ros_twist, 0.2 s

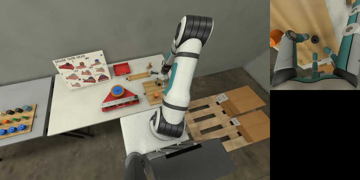R 470 -210 952, 0 0 -100, 13 -99 0, 62, tips 0 -39 146, 113 -37 129, 23 31 146, -23 31 146, -109 -35 132. Base. Head -15 61. Camera 6 168 1777, 47 -13 -87, -26 -97 0

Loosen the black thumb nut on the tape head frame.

twist: {linear: {x: -0.007, y: 0.014, z: 0.185}, angular: {x: -0.01, y: -0.01, z: -0.09}}
gripper: {position: 0.064}
thumb: {thumb_x: 0.000, thumb_y: 0.000, thumb_z: 0.000}
index: {index_x: 0.000, index_y: 0.000, index_z: 0.000}
middle: {middle_x: 0.000, middle_y: 0.000, middle_z: 0.000}
ring: {ring_x: 0.000, ring_y: 0.000, ring_z: 0.000}
little: {little_x: 0.000, little_y: 0.002, little_z: 0.001}
cmd_vel: {linear: {x: 0.000, y: 0.000}, angular: {z: 0.00}}
head: {pan: 0.00, tilt: 0.00}
